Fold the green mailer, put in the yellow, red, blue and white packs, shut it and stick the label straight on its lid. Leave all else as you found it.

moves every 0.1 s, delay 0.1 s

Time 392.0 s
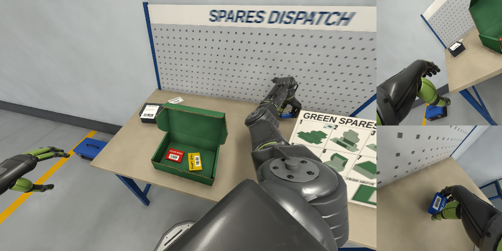C545 R641621395500600500600500501064t514524628i522603624m504603624r487589622l473589609e568581335 L395596296508590542484543411080t515501624i521406625m504406626r487405622l473404607e380577181 E465545

Rt503532493i499484502m500487501
Rt502530494i499485503m500487501r501503499
R500497498t502528495i499486503m500488501r501503499
R500497498t501527495
Rt501526495i499487502r500501500
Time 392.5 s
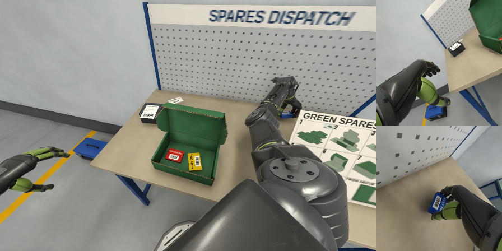C545 R641620395500600500600500501065t514525628i522604623m504604624r487592621l473589609e568581335 L395595296508590542484543411080t515501624i521406625m504406626r487405622l473404607e379577181 E465545

Rm499488501
R500498499t501525496
hold
R501496501501498497500t501524496i499488503m500489501r501500500
R502492505502494491500
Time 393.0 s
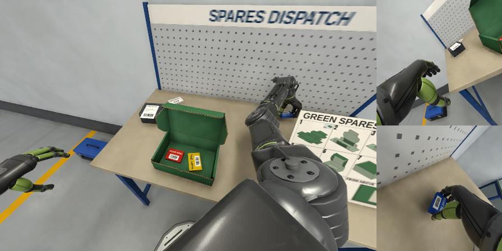C545 R641620395500600500600500501065t514524628i522604623m504604624r487592621l473589609e568581335 L395596296508590542484543411080t515501624i521406625m504406626r487405622l473404607e379577181 E465545

R502490508503492487500i499488502
R502489508504491487500
R501489507504490487500
R500488506504490487500
R499487506504489488500
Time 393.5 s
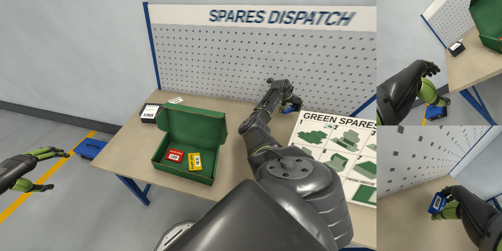C545 R643615400523597508596476517065t514524628i522604623m504604624r487591621l473589609e563589333 L395596296508590542484543411080t515501624i521406625m504406626r487405622l473404607e380577181 E465545

R498486506504489489500e490515494
R497486505504489489500
R495485504505488489500
R493484503504487490500
R490482502504487491500
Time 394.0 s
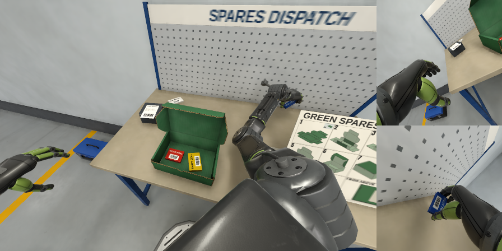C545 R642607405540589523581454536065t514524628i522604623m504604624r487591621l473589609e558600328 L395595296508590542484543411080t515501624i521406625m504406626r487405622l473404607e380577181 E465545

R487479501504487491500
R484478500503486492500
R480476498502485493500
R476474496500484494500
R472471493499485495500
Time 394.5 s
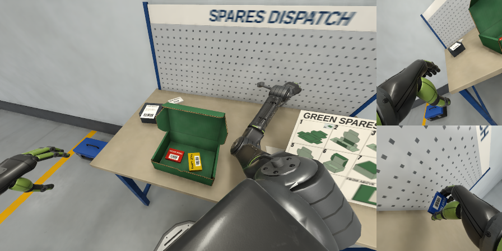C545 R633595405544581539561441553065t514524628i521604623m504604624r487591621l473589609e557608321 L395595296508590542484543411080t515501624i521406625m504406626r487405622l473404607e380578181 E465545

R467470491497485496500
R464470490495486497500
R463470489493487498500
R463471488492488498500
R463472487491489498500
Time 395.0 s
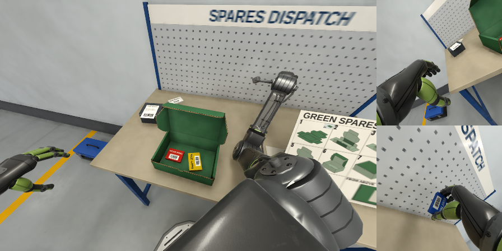C545 R615581401539582542543443571065t514524628i522604623m504604624r487591621l473589609e558609320 L395595296508590542484543411080t515501624i521406625m504406626r487405622l473404607e380578181 E465545

R472479489493492499500
R487489493496496500500
hold
hold
hold
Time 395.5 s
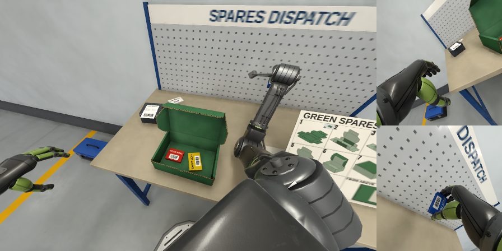C545 R605574398537585538534449579065t514524628i522604623m504604624r487591621l473589609e559606322 L395595296508590542484543411080t515501624i521406625m504406626r487405622l473404607e380578181 E465545

hold
hold
B495504502
B485510506
B474518510
B465524514
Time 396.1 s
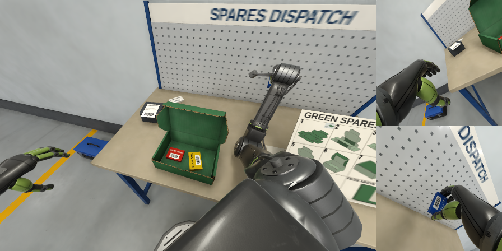C545 R606575397537585538534450579065t514524628i522604623m504604624r487591621l473589609e559606320 L395596295508591541484542411080t515501624i521406625m504406626r487405622l473404607e380577178 E465545

B457529517
B452533519
B449535520
B448535520
B450534520
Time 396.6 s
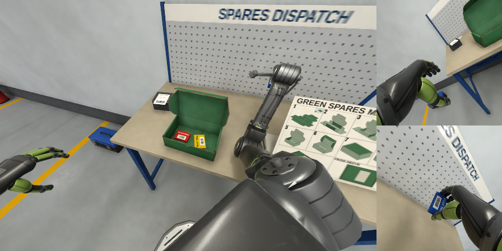C545 R606574397537585539535449579065t514524628i522604623m504604624r487591621l473589609e559606323 L395595295508590542484543411080t515501624i521406625m504406626r487405622l473404607e380577181 E465545

B454531519
B460527516
B468522513
B478515509
B488508505
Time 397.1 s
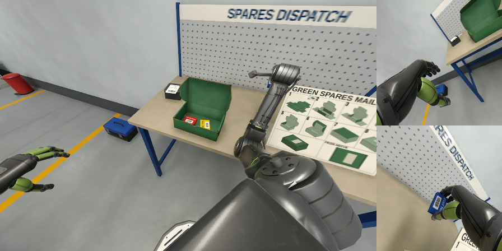C545 R606573398537585539534449579065t514524628i522604623m504604624r487591621l473589609e559606324 L395595296508590542484543411080t515501624i521406625m504406626r487405622l473404607e380578181 E465545

hold
hold
hold
hold
hold
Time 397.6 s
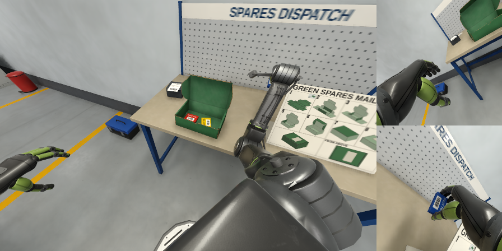C545 R606574398537585538534449579065t514524628i522604623m504604624r487591621l473589609e559606322 L395596296508591542484542411080t515501624i521406625m504406626r487405622l473404607e380578180 E465545

hold
hold
hold
hold
R486506486498504499500
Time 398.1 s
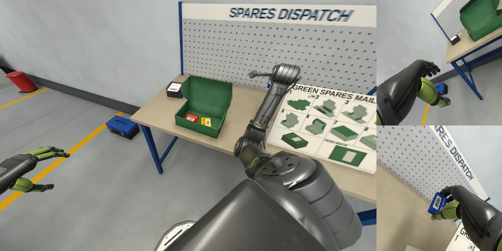C545 R606574398537585538534449579065t514524628i522604623m504604624r487591621l473589609e559606323 L395595296508590542484543411080t515501624i521406625m504406626r487405622l473404607e380578181 E465545

R472513472495508497500
R465516467494509497500
R464516468494509497500
R464517469494508497500
R465517471494507498500
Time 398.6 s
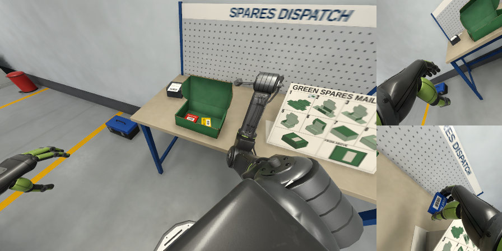C545 R590582384546585525543454578065t514524628i521604623m504604624r487591621l473589609e549616314 L395595296508590542484543411080t515501624i521406625m504406626r487405622l473404607e380578181 E465545

R464517471494507499500
R463517472494506499500
R462516473495504500500
R462516474495503501500e482510482
R460515476496501501500
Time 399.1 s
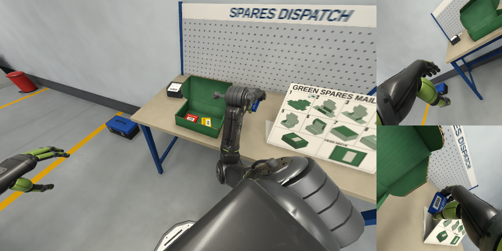C545 R570591369549586513550460577065t514524628i521604623m504604624r487591621l473589609e538623304 L395595296508590542484543411080t515501624i521406625m504406626r487405622l473404607e380578181 E465545

R459514478497499502500
R458514481497496503500
R457512485498494504500
R458509491500490506500e483503483
R460507496501486508500e486502485
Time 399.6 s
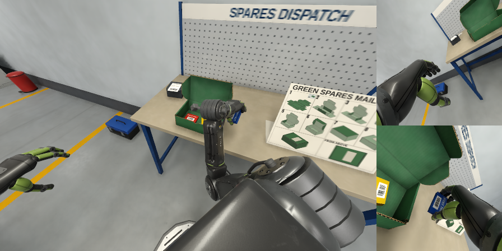C545 R549598359546588511547465581065t514524628i521604623m504604624r487591621l473589609e528626295 L395595296508590542484543411080t515501624i521406625m504406626r487405622l473404607e380578181 E465545

R465504501502485509500e493502491
R472501506503485509500e505502500
R479499510503484509500e508501503
R483498512503484509500e502500502
R485496513503485509500e499499502
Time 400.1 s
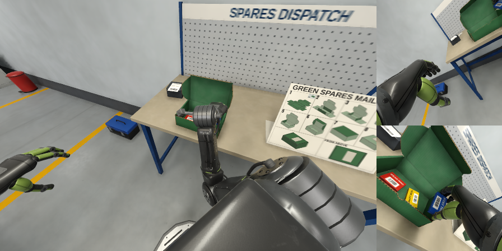C545 R531600362527593525529467590065t514524628i521604623m504604624r487591621l473589609e527627291 L395596296508590542484543411080t515501624i521406625m504406626r487405622l473404607e380578181 E465545

R487496514502485509500e501498505
R493499518501487509500e509498511
R499504523497490507500e519497518
R507514529492494505500e530494525
R514524532487498503500e537491526
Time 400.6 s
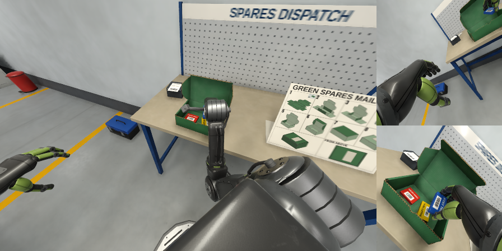C545 R524601373504596529509471595065t514524628i521604623m504604624r487591621l473589609e535625300 L395595296508590542484543411080t515501624i521406625m504406626r487405622l473404607e380578181 E465545

R514534526484500502500e525493518
R510537518484501502500e509495509
R505531509488501501500
R502521503493500500500
R501517500496500500500
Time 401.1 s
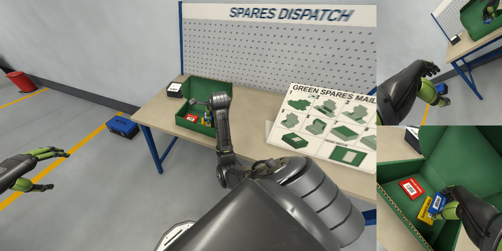C545 R528619382500600503510497600065t514524628i521604623m504604624r487591621l473589609e541623304 L395595296508590542484543411080t515501624i521406625m504406626r487405622l473404607e380577181 E465545

R501515500t501518498i500491502m500492501
R501509500t500506500i500497501m500497501
R501502499500500500500t500499500i500501500m500501500r500501500l500501500
R501499499t500497500i500503500m500503500r500504500l500503499
Rt500496500i500505500m500503500r500506500l500505498
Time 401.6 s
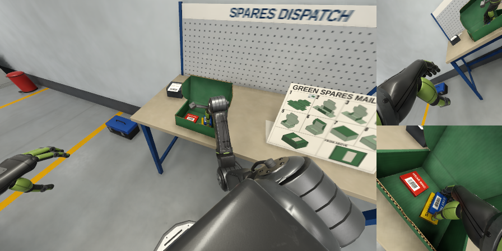C545 R528624383500600500510500600068t514523628i522605623m504606625r487592621l472590609e541624302 L395595296508590542484543411080t515501624i521406625m504406626r487405622l473404607e380577181 E465545

Rt501483495i499502501r500516500l500509496
Rt501473497i499490503m500497501r500507500l499509496
Rt501491499i499482504m500492501r500502500l499507497
Rt500484498i500494501
Ri500502498m500496500
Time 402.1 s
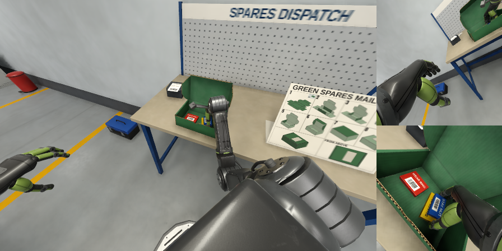C545 R528624383500600500510500600085t515501626i521597627m504605625r487602622l472599605e541624302 L395595296508590542484543411080t515501624i521406625m504406626r487405622l473404607e380577181 E465545

Rt500490498i500508497
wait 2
L501499499
R501499500
R502500500
hold
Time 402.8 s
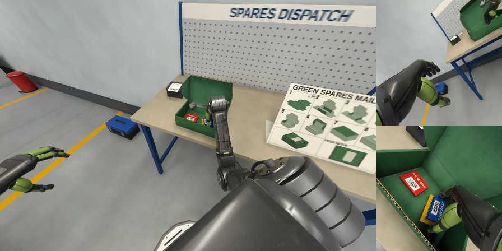C545 R529624383500600500509500600090t515494624i520596627m504601625r487601622l472600605e541624302 L395595296508590542484543411080t515501624i521406625m504406626r487405622l473404607e380577181 E465545

R501500500
hold
hold
R501482500
R502464500 L498499499499499500500
R500454497504500500500 L484498498496494499500
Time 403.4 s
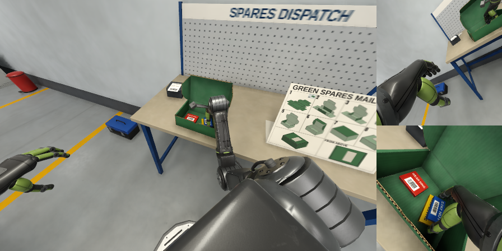C545 R529619383500600500510500600090t515494624i520596627m504601625r487601622l472600605e541621307 L395595296508591542485543411080t515501624i521406625m504406626r487405622l473404607e380577181 E465545

R497454494507499500500t500505500i501503498m500495500r500495500l500496502 L470497496492489497500
R493464494510495501500i501499498 L463497494490486497500
R490478495511490503500t500505500m500495500 L464498493490486497500
R488486494511487504500t500505501i500504499m500499500r500498500 L465499493491485496500
R487488494510486504500t501521500i499496501m500493500 L466499493492485496500
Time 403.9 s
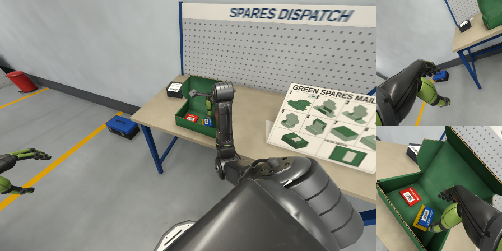C545 R526602382498599514502486599081t515499624i521594626m504596625r487596622l472596606e540619310 L380595293506595530504530405080t515501624i521406625m504406626r487405622l473404607e379575182 E465545

R487490492509486505500t500506501i500496500m500498500 L468500492492485497500
R487491490508486505500t501516500i500487500m500495500 L469501492493484497500
R488493488507485505500t500488499i500502498m500503500 L469501491494484497500
R487495486505484505500t500489499 L470501490494484497500
R487496483504483505500 L471501490494483497500
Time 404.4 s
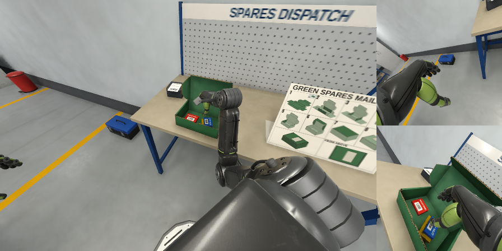C545 R517596378484595528478469592062t516513626i521588626m504591625r487595622l472596607e540623305 L362596288506598518534515407080t515501624i521406625m504406626r487405622l473404607e378573185 E465545

R487498481503483504500e511505492 L472502490495483497500
R487502479501483503500e519504492 L472503489495484497500
R488504476499483502500 L473503488495484497500
R488506473497483501500 L474503488496483497500
R487508472496483499500 L476504488496484498500
